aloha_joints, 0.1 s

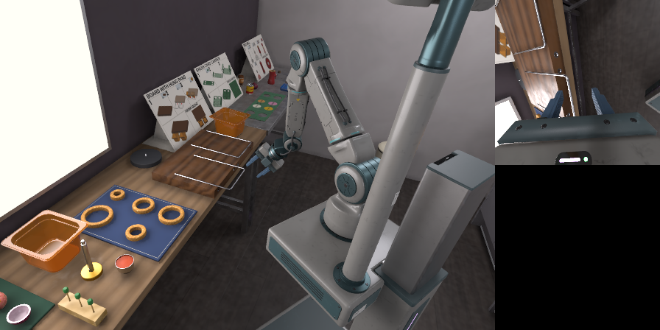R joints 4 44 -12 128 118 40 -67, 544 -21 78, 51 34 -79, -68 -40 -62, 55. Torso joints 580. Base. Camera -318 692 833, 66 -51 -55, -58 -81 7
[0.066, 0.763, -0.217, 2.225, 2.062, 0.691, -1.174, 0.50, 0.580, 0.000, 0.000, 0.000]

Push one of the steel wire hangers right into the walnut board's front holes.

[0.039, 0.783, -0.212, 2.199, 2.110, 0.707, -1.216, 0.50, 0.580, 0.000, 0.000, 0.001]
